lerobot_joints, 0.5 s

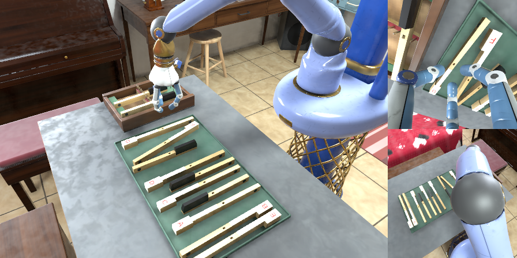R joints 1 45 -34 89 35 53 -140, 560 -199 108, 9 3 -100, -4 100 3, 29, tips 0 -23 147, 20 12 146, -19 11 146. Torso joints 542. Base. Camera 878 526 675, -39 -65 -65, -86 52 0
{"j1.pos": 0.6, "j2.pos": 45.5, "j3.pos": -34.3, "j4.pos": 88.6, "j5.pos": 35.5, "j6.pos": 53.0, "j7.pos": -139.7, "grip.pos": 21, "thumb_x.pos": 0.0, "thumb_y.pos": -22.9, "thumb_z.pos": 146.6, "index_x.pos": 19.7, "index_y.pos": 11.8, "index_z.pos": 146.4, "middle_x.pos": -19.4, "middle_y.pos": 11.2, "middle_z.pos": 146.5, "t1.pos": 542.0, "forward.pos": 0.0, "left.pos": 0.0, "turn_left.pos": 0.0}

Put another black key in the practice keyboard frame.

{"j1.pos": -16.9, "j2.pos": 46.9, "j3.pos": -36.0, "j4.pos": 88.6, "j5.pos": 33.7, "j6.pos": 53.6, "j7.pos": -120.9, "grip.pos": 21, "thumb_x.pos": 0.0, "thumb_y.pos": -22.9, "thumb_z.pos": 146.0, "index_x.pos": 19.5, "index_y.pos": 11.8, "index_z.pos": 146.4, "middle_x.pos": -19.7, "middle_y.pos": 11.3, "middle_z.pos": 146.6, "t1.pos": 543.4, "forward.pos": 0.0, "left.pos": 0.0, "turn_left.pos": 0.0}
